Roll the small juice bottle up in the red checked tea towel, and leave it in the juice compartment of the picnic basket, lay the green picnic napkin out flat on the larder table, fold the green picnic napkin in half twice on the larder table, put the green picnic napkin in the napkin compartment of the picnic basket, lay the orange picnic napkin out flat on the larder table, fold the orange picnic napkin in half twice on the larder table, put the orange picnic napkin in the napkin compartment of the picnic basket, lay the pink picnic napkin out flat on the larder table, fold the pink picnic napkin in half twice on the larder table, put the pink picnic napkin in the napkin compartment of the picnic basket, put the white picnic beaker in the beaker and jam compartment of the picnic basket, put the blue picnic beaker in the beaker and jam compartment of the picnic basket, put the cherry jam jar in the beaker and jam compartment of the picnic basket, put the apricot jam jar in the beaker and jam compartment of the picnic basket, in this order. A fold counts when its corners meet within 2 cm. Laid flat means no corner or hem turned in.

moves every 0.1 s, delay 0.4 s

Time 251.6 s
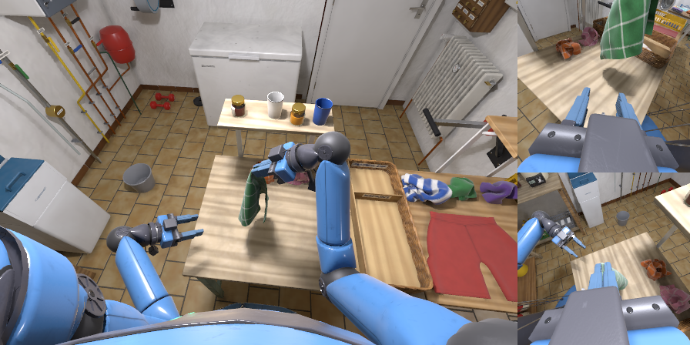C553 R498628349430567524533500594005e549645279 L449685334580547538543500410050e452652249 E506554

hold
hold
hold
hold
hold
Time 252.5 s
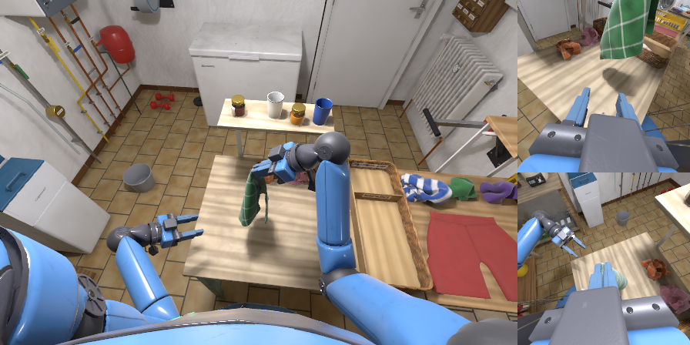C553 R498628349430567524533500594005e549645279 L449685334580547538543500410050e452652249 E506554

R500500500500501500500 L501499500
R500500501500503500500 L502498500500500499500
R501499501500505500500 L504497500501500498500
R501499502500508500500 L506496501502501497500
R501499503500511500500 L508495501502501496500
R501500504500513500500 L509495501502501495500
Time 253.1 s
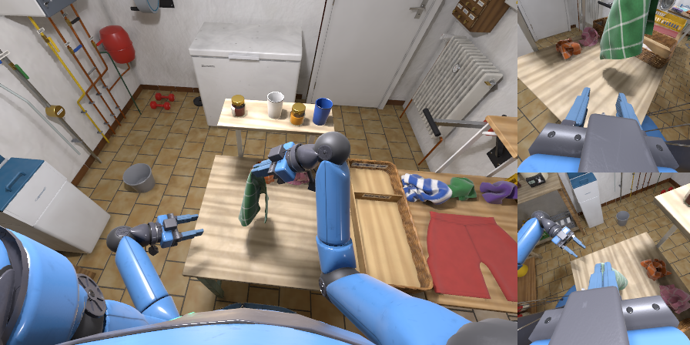C553 R498629349430567525533500594005e549645278 L449685334580547538543500410050e452652249 E506554

R502500504500514500500 L509495501502502495500
R502500504500514500500 L510495502502502495500
R502499504501514500500 L510494502502501495500
R502500504500513500500 L510494501502501495500
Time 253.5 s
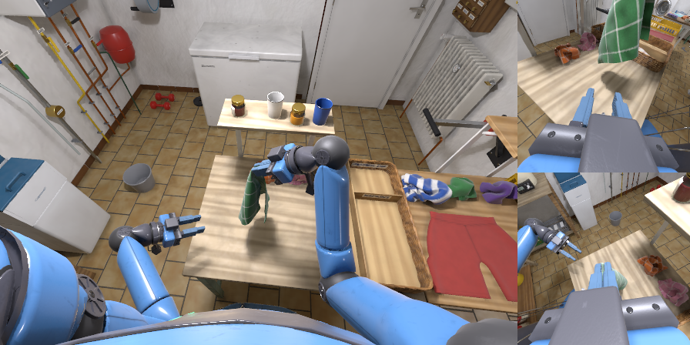C553 R498628350434567533544500590005e548646276 L451683334582542538542500409036e452652248 E506554

R502500504500513500500 L510495501502502495500
R502500503500513500500 L509495502502502495500
R502499503500513500500 L508495503502501495500
R502500503500513500500 L509494502502501495500
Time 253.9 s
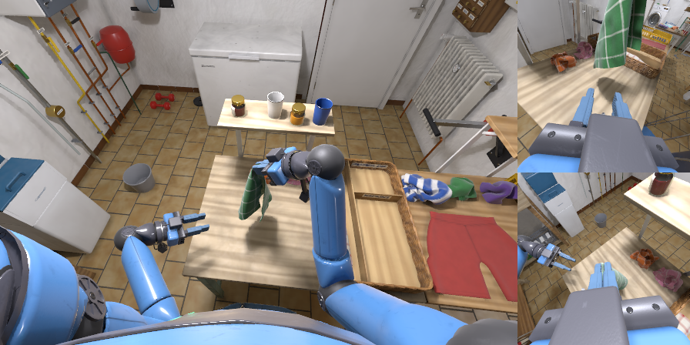C553 R500628353443567548564500576005e547648271 L456681335586534537540499408036e452652248 E506554

R502500503500514500500 L509494502502501495500
R503500503500514500500 L509494501502501494500
R503500503500514500500 L509494501502502494500
R503499503500514500500 L509494501502502495500
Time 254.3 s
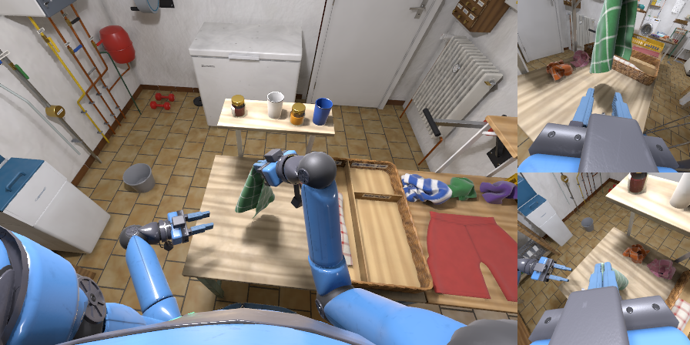C553 R500628354452567557577500564005e546648269 L460679336589527536538499407036e451652248 E506554

R503499503500513500500 L509495502502501496500
R503500503500512500500 L509495502502501495500
R503500503500513500500 L509495502502501495500
R503499503500513500500 L508495502503501495500
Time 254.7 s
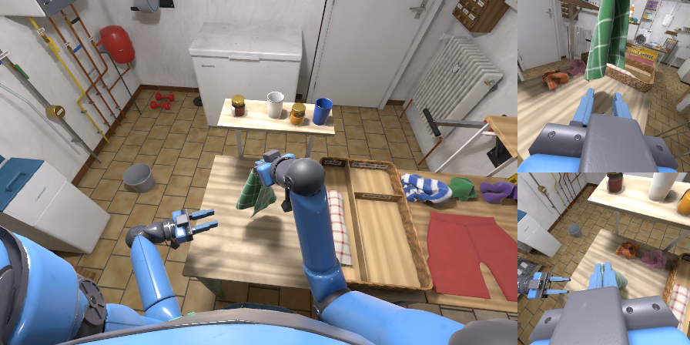C553 R502629356466567566589500546005e544648268 L464676336592518535535498406036e451652249 E506554

R502499502500512499500 L508495501503501495500
R501500501500510499500 L506496501501501497500
R501500501500507500500 L505497501501501498500
R502500501500504500500
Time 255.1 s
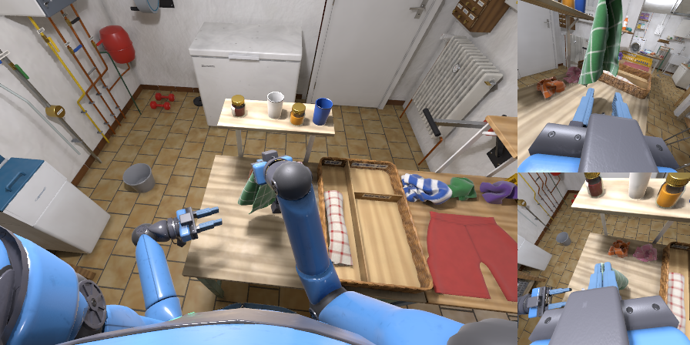C553 R503628357479567571596501527005e541648267 L468674337594510533534499406036e451652248 E506554

L501498500
hold
hold
L500500500
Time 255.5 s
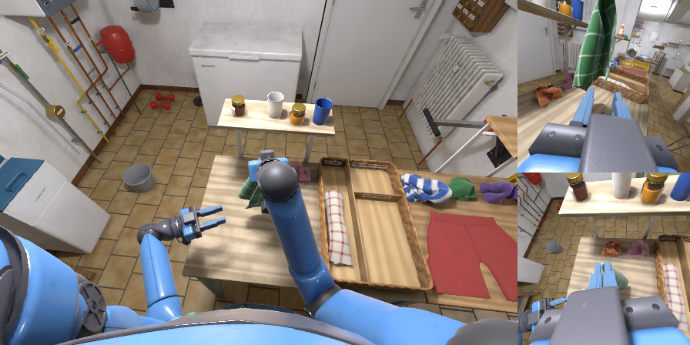C553 R504628358491567573599500512005e538647268 L471672338595504532532500405036e450652249 E506554

hold
hold
hold
hold
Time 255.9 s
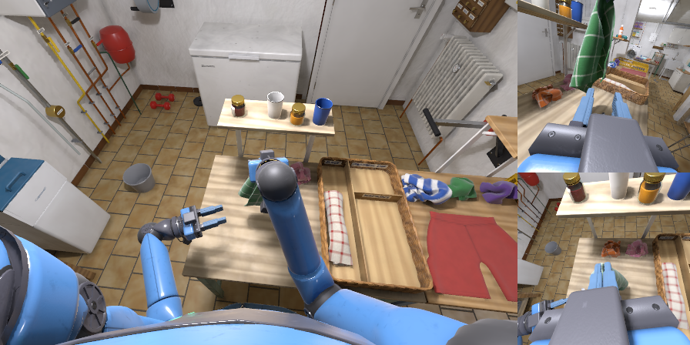C553 R504628358492567573599500511005e538647268 L471672338595504532532500405036e450652249 E506554

hold
hold
hold
hold
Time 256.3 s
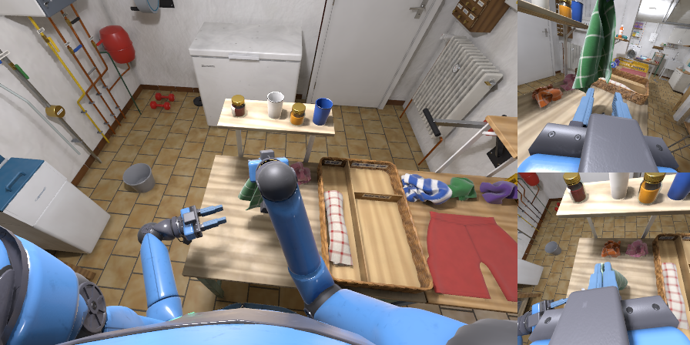C553 R504628358492567573599500511005e538647268 L471672338595504532532500405036e450652249 E506554

hold
hold
hold
hold
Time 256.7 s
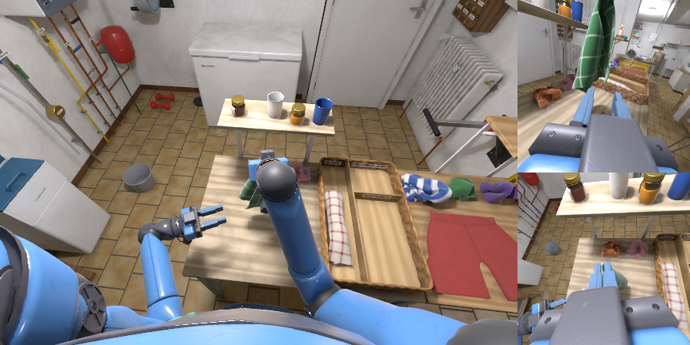C553 R504628358492567573599500511005e538647268 L471672338595504532532500405036e450652249 E506554

hold
hold
hold
hold
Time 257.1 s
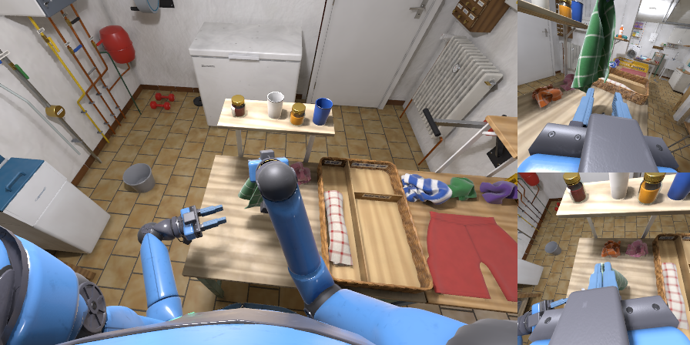C553 R504628358492567573599500511005e538647268 L471672338595504532532500405036e450652249 E506554

hold
hold
hold
hold
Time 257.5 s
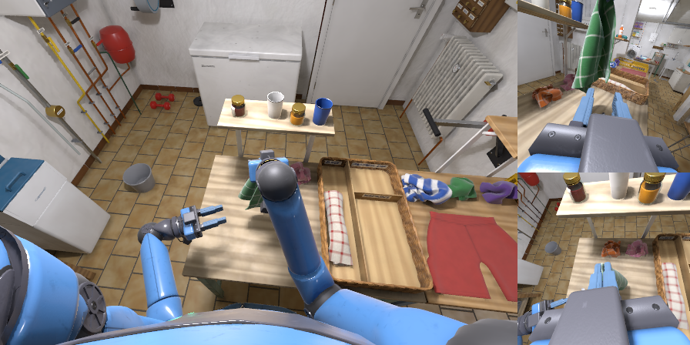C553 R504628358492567573599500511005e538647268 L471672338595504532532500405036e450652249 E506554

hold
hold
hold
hold
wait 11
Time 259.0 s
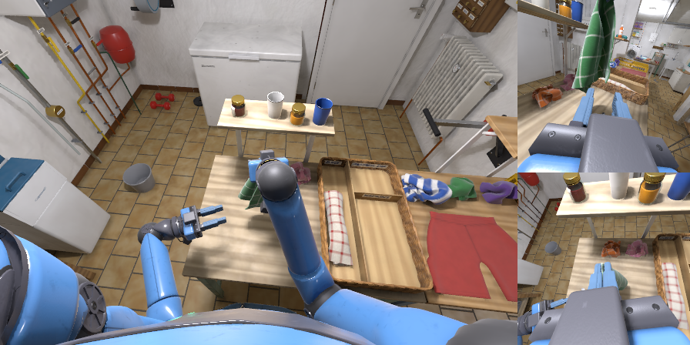C553 R504628358492567573599500511005e538647268 L471672338595504532532500405036e450652249 E506554

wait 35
L501500500
L502500500500500499500
L505500501500501499500
L508500502500502500500
L513501504500503499500
L516501506500503499500
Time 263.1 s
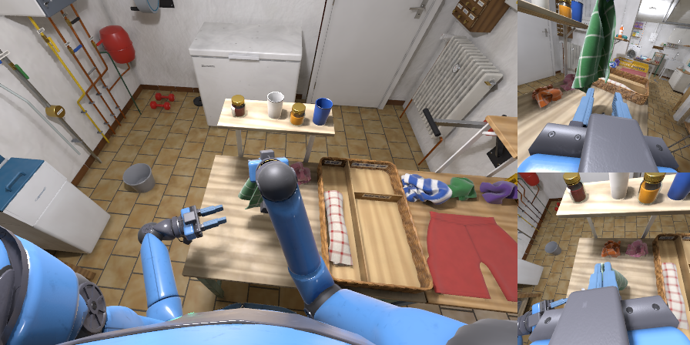C553 R504628358492567573599500511005e538647268 L472672338595504532532500405036e450652249 E506554

L517501506501503499500
L518501505501503499500
L519501506500502499500
L519500506500502499500
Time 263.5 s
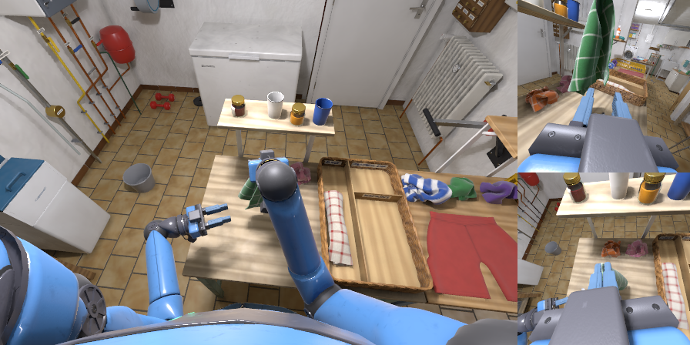C553 R504628358492567573599500511005e538647268 L477672340596502528528499404036e449653251 E506554

L517500504500502499500
L514500503
L513499504
L513499504
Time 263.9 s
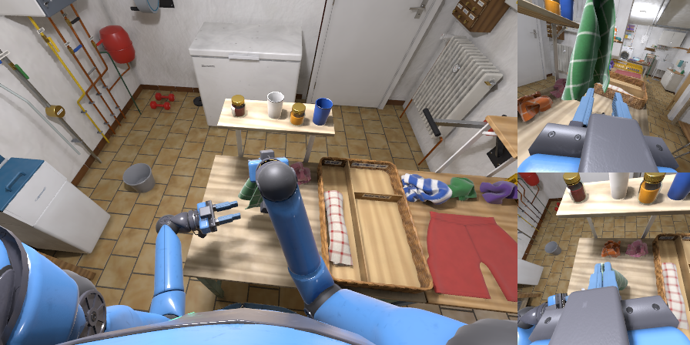C553 R504628358492567573599500511005e538647268 L485673342597500525525500403036e448653252 E506554

L511499503
L507500502
L504500502
L502500501
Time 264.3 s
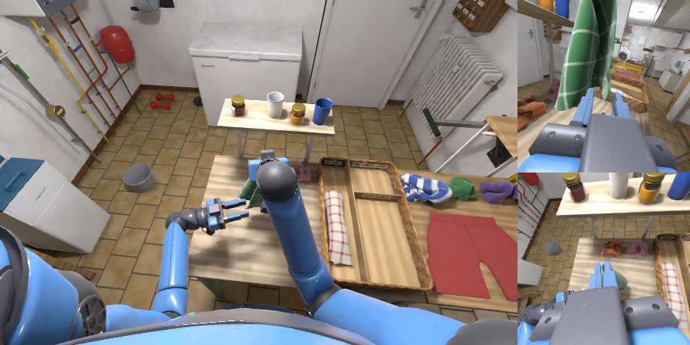C553 R504628358492567573599500511005e538647268 L491673344597500523523500403036e447653254 E506554

hold
hold
hold
hold
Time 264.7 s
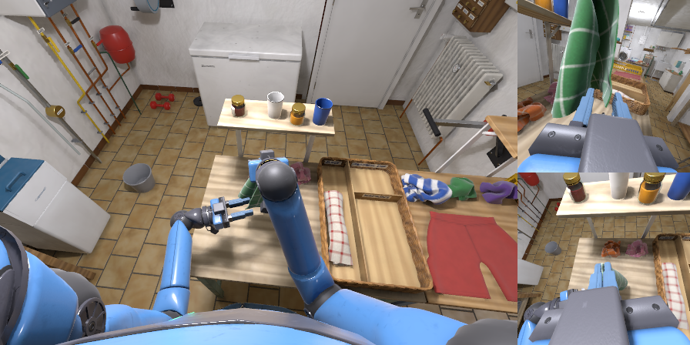C553 R504628358492567573599500511005e538647268 L494673345597500523523500403036e447653254 E506554

L500500500
hold
L500500500500500500464
hold
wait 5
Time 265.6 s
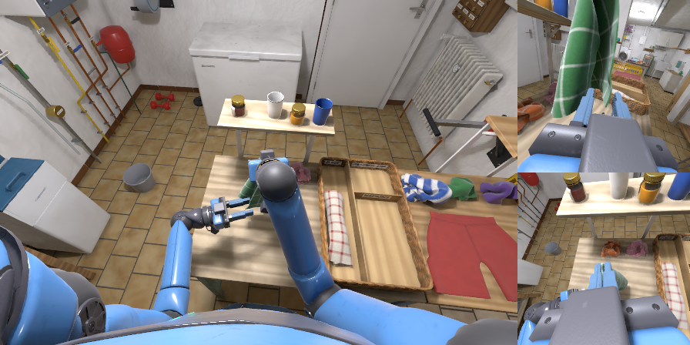C553 R504628358492567573599500511005e538647268 L494673345597500523523499403022e447653254 E506554

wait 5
R500500500500501501500
L499499500500500501500
R502501500499502502500 L498499501501500502500
R504502501498504504500 L497499503502501503500
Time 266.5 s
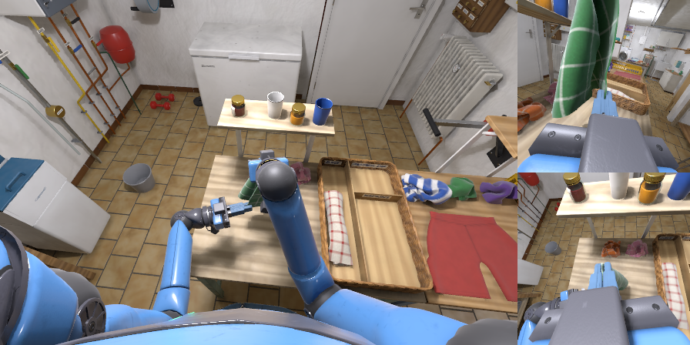C553 R504628358492567573599500511005e538647268 L494673345597500523523499403002e447653254 E506554

R506504502496507507500 L495498505502501505500
R507505502495510510500 L493498506502501507500
R507506502494510511500 L492498506503501508500
R508506502494511511500 L492498506503501509500
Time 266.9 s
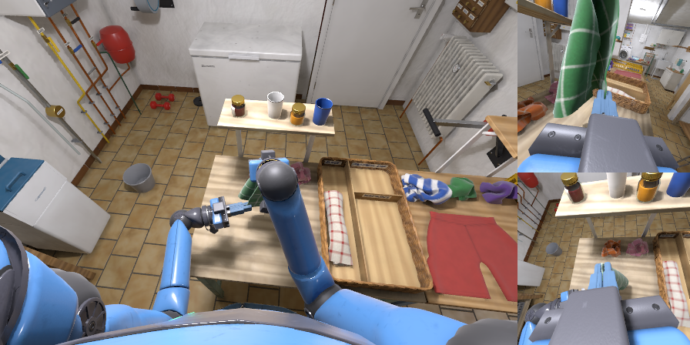C553 R505629358492568573600503508005e538647268 L494673345597502523523501403002e447653254 E506554

R508506502494511510500 L492498507503501509500
R507507502494510510500 L492497508503501508500
R507508502494510510500 L492496507503501508500
R507507502494511511500 L493496507503501509500
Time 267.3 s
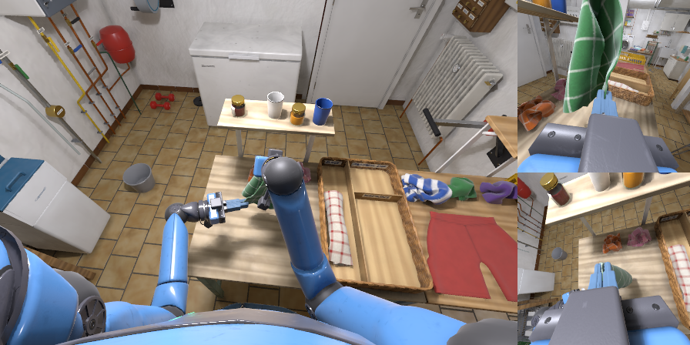C553 R508631359492572569598518493005e539647270 L491672348597511522521507403002e447653257 E506554

R507507502494511511500 L493496507503501509500
R507508502494511511500 L493495506503501508500
R507508502494510510500 L493495506503501508500
R507508501495510510500 L493495507503501508500
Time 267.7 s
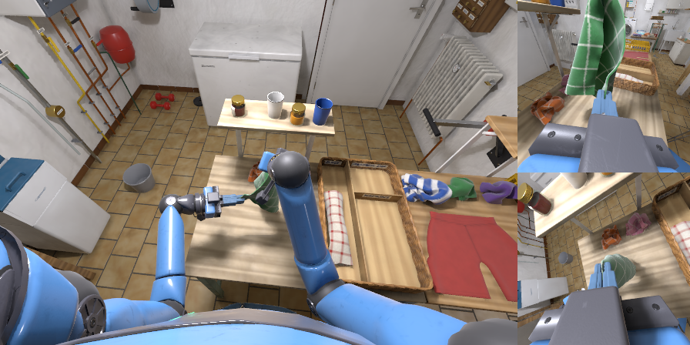C553 R511635360491577563592532475005e540647272 L487671351595523521518514403002e446652260 E506554

R506508501495511511500 L493496507503501508500
R506508502494511511500 L493496507503501509500
R505509502494511511500 L494495507503501509500
R505509502494511511500 L495494507503501508500
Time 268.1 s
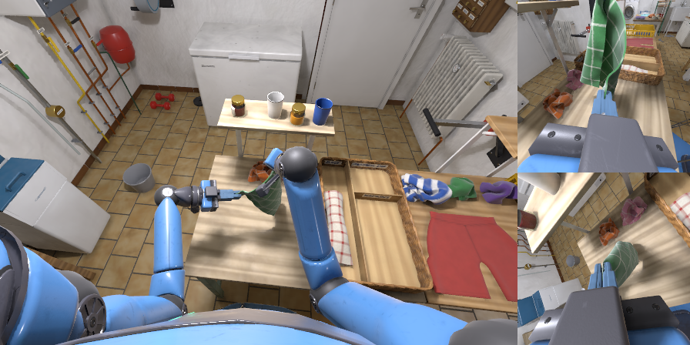C553 R514638361488581558580543458005e542647273 L484669354592534521515521403002e446652263 E506554

R505508501494510510500 L495495507503501508500
R504508500494510510500 L495494507503501508500
R504509501494510510500 L495494507503501508500
R504510502494511511500 L495494507503501509500
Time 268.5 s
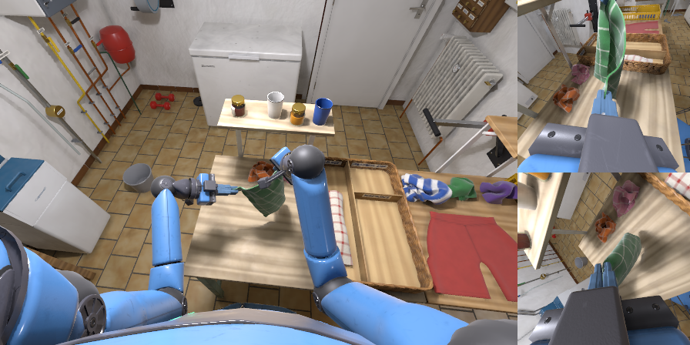C553 R517643361483583553563551441005e544647273 L481667358587545522510527404002e445652266 E506554

R503510501494511511500 L496493507503501509500
R503510501494511511500 L496493508503501508500
R503510501495511511500 L497493508503501508500
R503510501495510510500 L497494507503501508500
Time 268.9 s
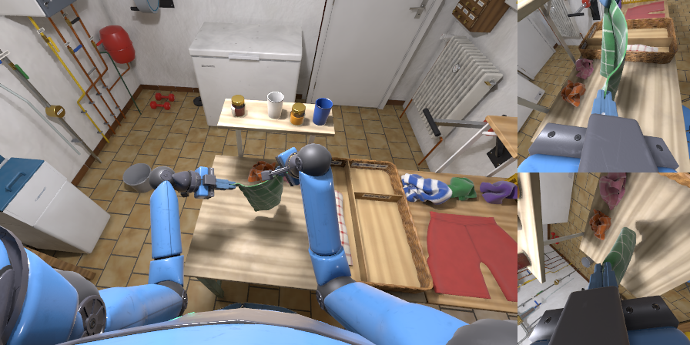C553 R519647362477585548541553426005e547647273 L479664361580556523504533406002e445651271 E506554

R502509501494510510500 L497493507503501508500
R502510501494511511500 L497493507503501509500
R502511502494511511500 L497492507503501509500
R502510502495510510500 L498492507503501508500
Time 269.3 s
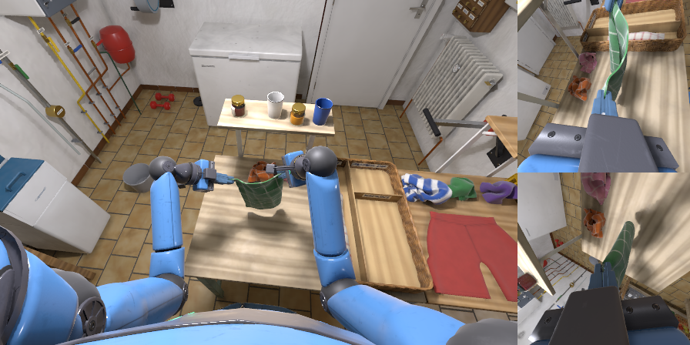C553 R520651363471584546521552417005e549648272 L477661364573563524499537407002e445650274 E506554

R501508501496507507500 L498494505502501506500
R501505501497505505500 L498497503502501504500
R501502500499503503500 L499499501501500502500
R500501500500502501500 L500499501
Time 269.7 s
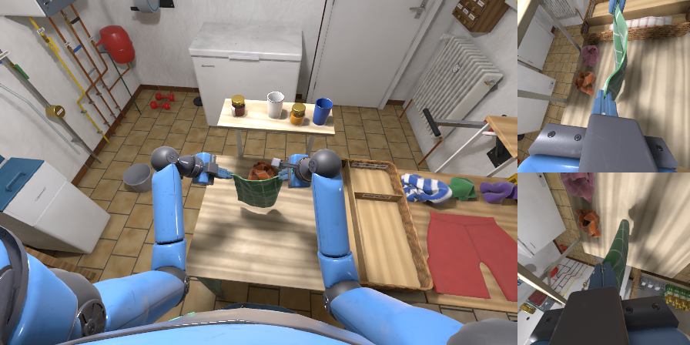C553 R521656363465583543499546411005e550648270 L476658367565571527493541409002e445649279 E506554

hold
R500500500
hold
hold
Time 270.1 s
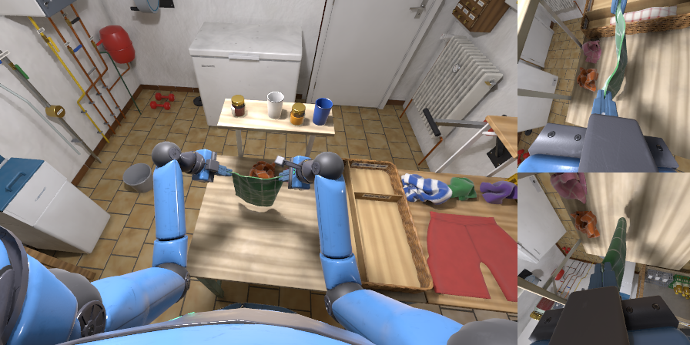C553 R521658364462582543489542410005e551649269 L476657369561574528490542410002e445649281 E506554

L500500499
hold
hold
hold
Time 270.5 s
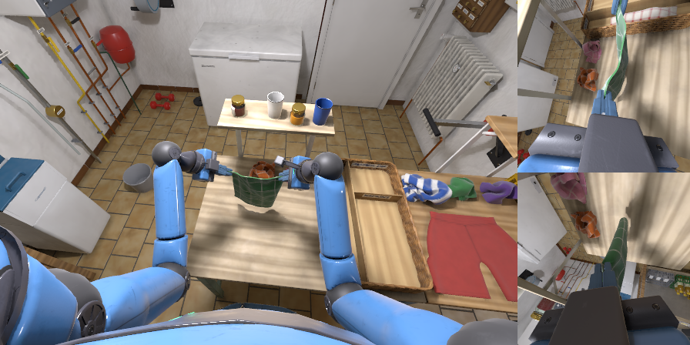C553 R521658364462582543489542410005e551649269 L476657369561574528490542410002e445649281 E506554

L500500500
R501500501499500501500 L500501501501500501500
R502502504499502501500 L501503504501499503500
R503505507499504500500 L502505508501499504500
R505508511499505500500 L503509513502497506500
R507510515499507501500 L504511516503496507500
R507511517499508502500 L505512517503496508500
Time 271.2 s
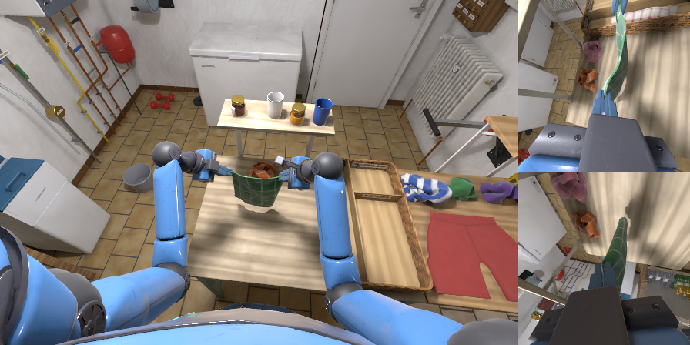C553 R521658364462582543489542410005e551649269 L476657369561574528490542410002e445649281 E506554

R506512516499509501500 L505513516503496509500
R507512515499508501500 L504513515503496508500
R506512513499507501500 L502513513503496507500
R505513506500506501500 L501514507503496506500
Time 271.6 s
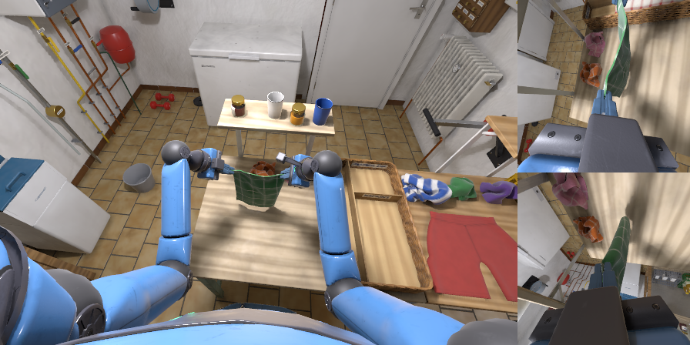C553 R524662370465582545480540410005e552648272 L477662375552579533490544411002e448648283 E506554

R503515498501505500500 L501516500503497505500
R501518490501503500500 L500518491503499503500
R498519483502501500500 L498519484503499501500
R498520479503500500500 L497519479503499500500
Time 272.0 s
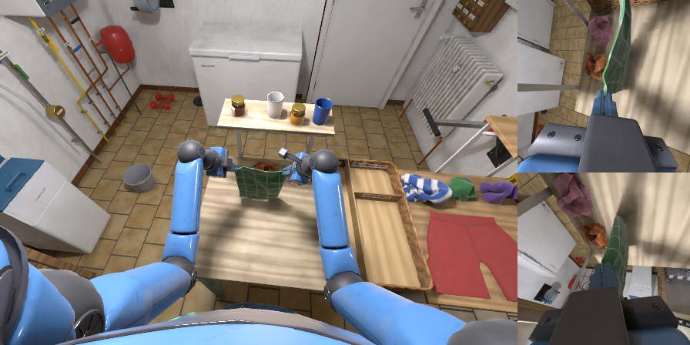C553 R526668376469583547469538413005e552647273 L479668382540583539490547412002e450648283 E506554

R499520478503500500500 L498518478503500500500
R498520479502500500500 L498519478
R498519480502500500500 L499520479502500500500
R498520480503500500500 L499521479503500499500
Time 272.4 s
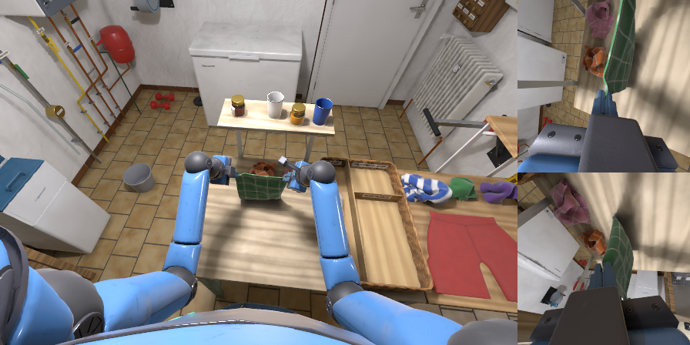C553 R527675372471582549466539415005e552649266 L479675378536583543490549414002e449650276 E506554

R497520478503500500500 L498521478503500499500
R497520477502500500500 L497520477503500500500
R497520477502500500500 L497521477503500500500
R497520479503500499500 L497520479503500500500
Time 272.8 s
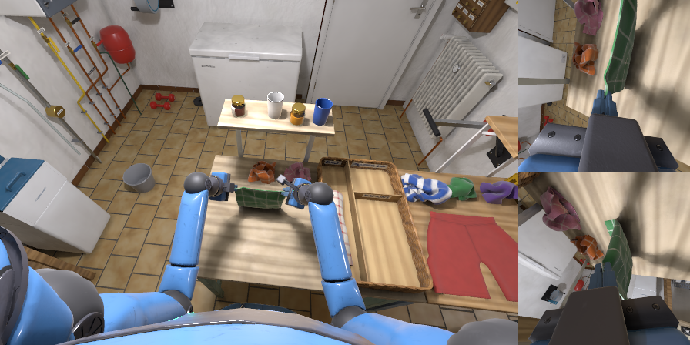C553 R526684363471580553466543416005e553652254 L478684369536581546490552415002e448652264 E506554

R498520480503500499500 L497519480502500500500
R499521480503500500500 L499519480502500499500
R498521478503500500500 L499520479503500499500
R498520477503500500500 L498520479504500500500
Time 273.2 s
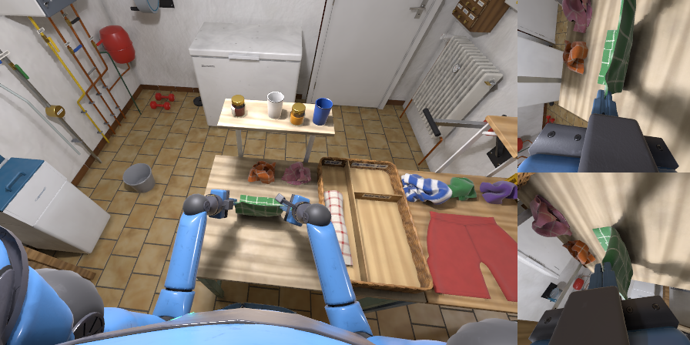C553 R524695352471578556466546418005e555653239 L476695358537579550491556418002e447652247 E506554

R499520477503500500500 L497521478504500500500
R499519478503500500500 L497521478503500500500
R499519478503500500500 L497520480503500500500
R498520479503500500500 L498519480503500500500
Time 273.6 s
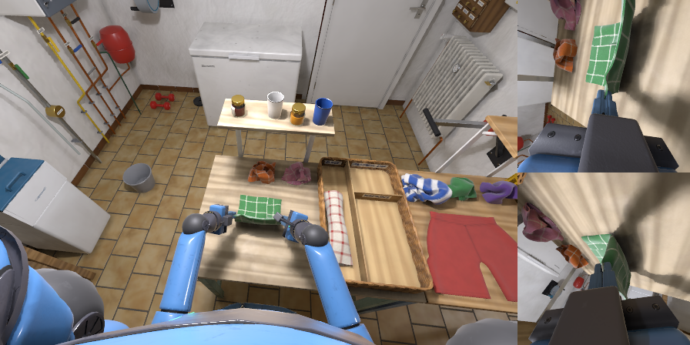C553 R523703344472575559466550420005e557652231 L476702349537577552491559420002e446651239 E506554

R498519481503500500500 L498518480503500500500
R498518481502500500500 L498517480503500500500
R497516481502500500500 L498516481
R497513482 L499513482501500500500
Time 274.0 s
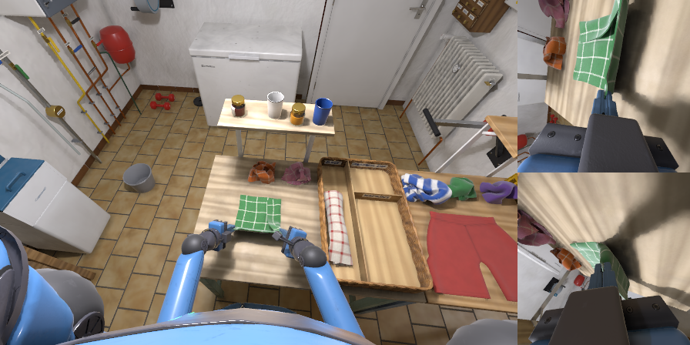C553 R523712334472573563466554423005e560650222 L474712340537574556491563423002e445649230 E506554

R498510483 L499510484501500499500
R499507487 L499506487
R499504492 L499503492
R500502495 L500502496
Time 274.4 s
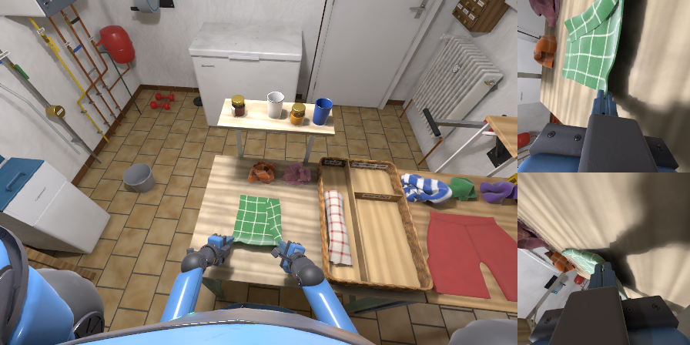C553 R522720326472570566467557425005e564648217 L473719331537572559491566425002e444647223 E506554

L500501498
R500500500501500499500
hold
hold
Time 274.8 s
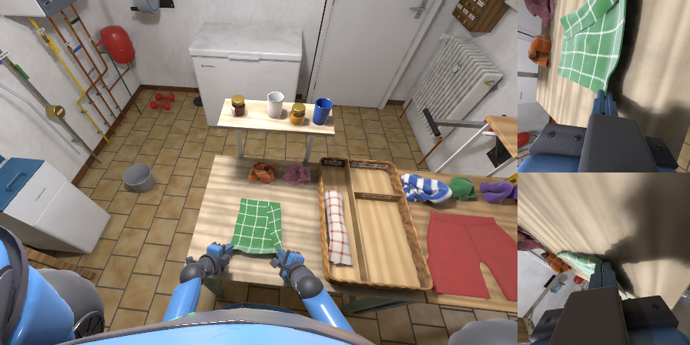C553 R521723320472570566466557425005e567647215 L473723325538571560492567426002e444645219 E506554

hold
R500500500500500500517
hold
hold
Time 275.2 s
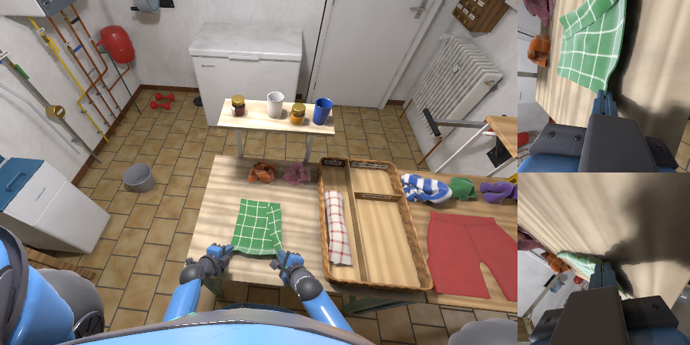C553 R521723319473570566467558425005e567647215 L473723325538571559492567426002e444645219 E506554

hold
hold
hold
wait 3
R500499500
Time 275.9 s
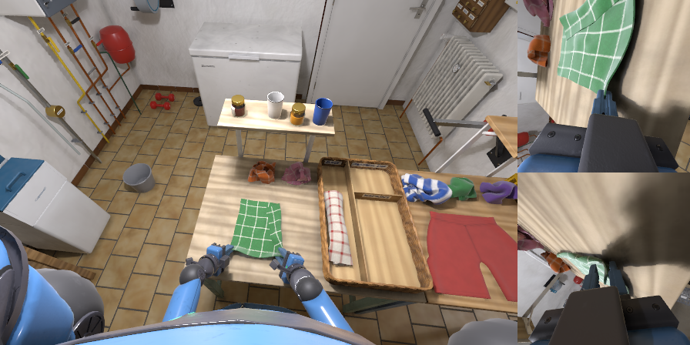C553 R521723319473570566467558425022e567647215 L473723325538571559492567426002e444645219 E506554

R501497498
R502495496
R503493494
R505490492
R506489490
R506489491500499499500
R508490494499496497500
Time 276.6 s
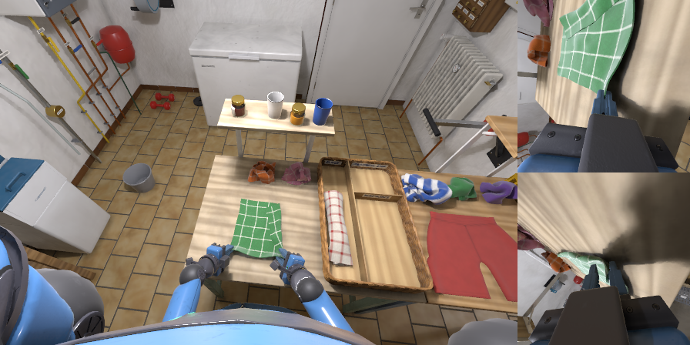C553 R521722318473570566467558425022e568647214 L473723325538571559492567426002e444645219 E506554

R509490497499493495500
R511491499499491493500
R512492501498489491500
R512493502498487490500
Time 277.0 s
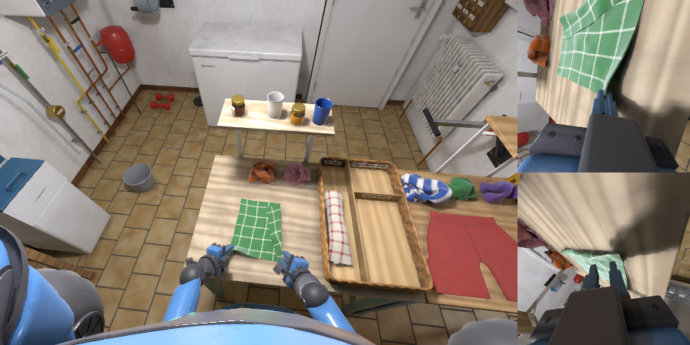C553 R524718315473570566468558425022e570645209 L473723325538571559492567426002e444645219 E506554

R512493503498486489500
R513493503498486489500
R513493502498487489500
R513492502499487489500
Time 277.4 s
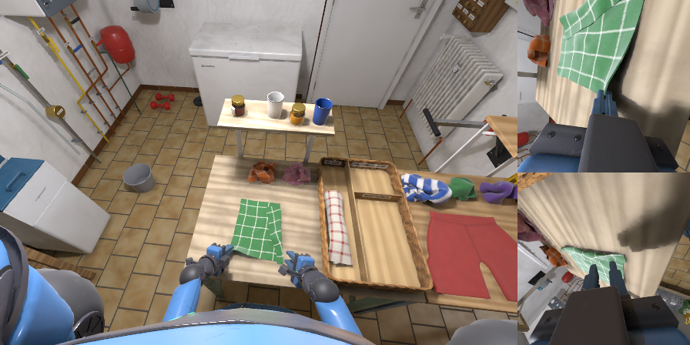C553 R529714314472574560484559420022e564644205 L473723325538571560492567426002e444645219 E506554

R513492503498486489500
R514493503498487489500
R514493503498487489500
R513493503498487489500
